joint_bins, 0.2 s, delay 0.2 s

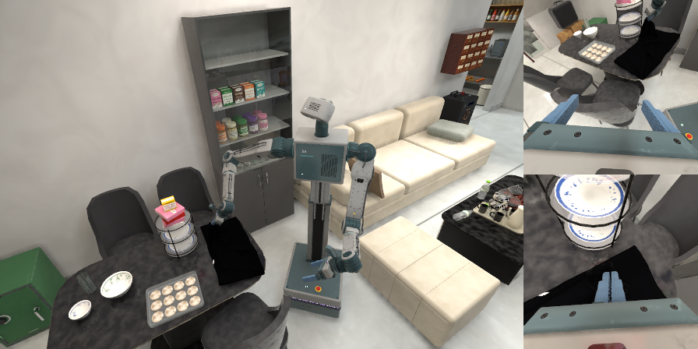R joints -33 64 106 18 -80 101, 305 -669 929, 0 -63 -78, -96 -23 18, 2. L joints 35 -4 78 54 -102 -90, 665 27 1100, 1 -83 -56, -94 19 -29, 110. Torso joints 915. Camera 1448 114 2162, -79 -28 -55, -28 96 -8

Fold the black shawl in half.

130 128 141 120 117 132 5 128 128 128 128 128 128 255 128
